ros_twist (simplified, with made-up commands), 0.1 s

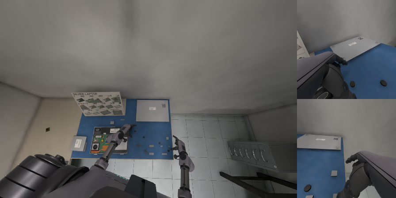R 242 -207 856, 1 46 -89, 100 -7 -3, 71, tips 15 -12 123, 26 104 124, 5 44 74, -11 40 66, -27 38 59. L 225 177 857, 1 -45 -89, -100 -8 3, 69, tips 15 12 123, 26 -101 126, 5 -43 74, -11 -40 66, -27 -38 60. Base. Head 19 69. Camera 213 18 1843, 34 12 -93, 32 -95 0

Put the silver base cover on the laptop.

right_twist: {linear: {x: 0.000, y: 0.000, z: 0.000}, angular: {x: 0.00, y: 0.00, z: 0.00}}
right_gripper: {position: 0.071}
right_thumb: {thumb_x: 0.000, thumb_y: 0.000, thumb_z: 0.000}
right_index: {index_x: 0.000, index_y: 0.000, index_z: 0.000}
right_middle: {middle_x: 0.000, middle_y: 0.000, middle_z: 0.000}
right_ring: {ring_x: 0.000, ring_y: 0.000, ring_z: 0.000}
right_little: {little_x: 0.000, little_y: 0.000, little_z: 0.000}
left_twist: {linear: {x: 0.000, y: 0.000, z: 0.000}, angular: {x: 0.00, y: 0.00, z: 0.00}}
left_gripper: {position: 0.069}
left_thumb: {thumb_x: 0.000, thumb_y: 0.000, thumb_z: 0.000}
left_index: {index_x: 0.000, index_y: 0.000, index_z: 0.000}
left_middle: {middle_x: 0.000, middle_y: 0.000, middle_z: 0.000}
left_ring: {ring_x: 0.000, ring_y: 0.000, ring_z: 0.000}
left_little: {little_x: 0.000, little_y: 0.000, little_z: 0.000}
cmd_vel: {linear: {x: 0.036, y: -0.004}, angular: {z: 0.05}}
head: {pan: 0.00, tilt: 0.00}
